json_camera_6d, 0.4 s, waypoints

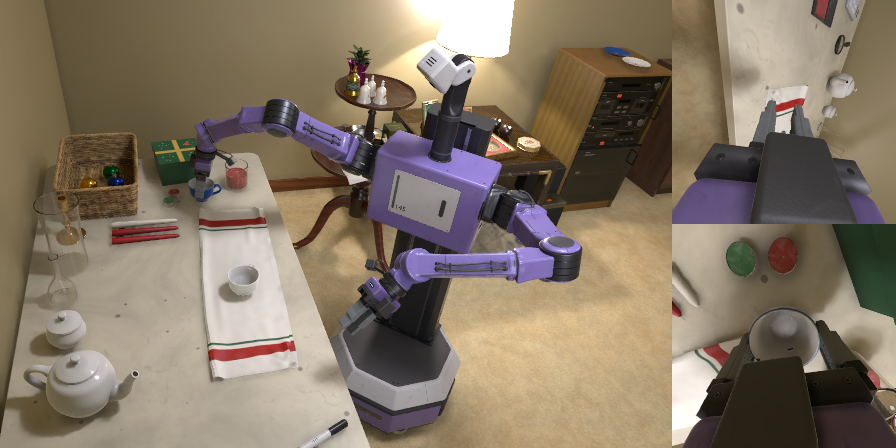R -457 -127 1874, -24 78 57, -4 -60 80, 87. L 31 240 1308, -73 67 8, -57 -55 -60, 24. Camera 1119, 10 -80 -60
{"right": {"position": [-0.457, -0.127, 1.874], "rotation": [-0.969, -0.171, -0.179, -0.042, -0.600, 0.799], "gripper": 0.087}, "left": {"position": [0.031, 0.240, 1.308], "rotation": [0.364, 0.489, -0.792, -0.573, -0.553, -0.605], "gripper": 0.024}}

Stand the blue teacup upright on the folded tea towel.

{"right": {"position": [-0.417, -0.121, 1.806], "rotation": [-0.965, -0.132, -0.228, -0.102, -0.610, 0.786], "gripper": 0.081}, "left": {"position": [0.032, 0.240, 1.308], "rotation": [0.364, 0.490, -0.792, -0.573, -0.552, -0.605], "gripper": 0.024}}
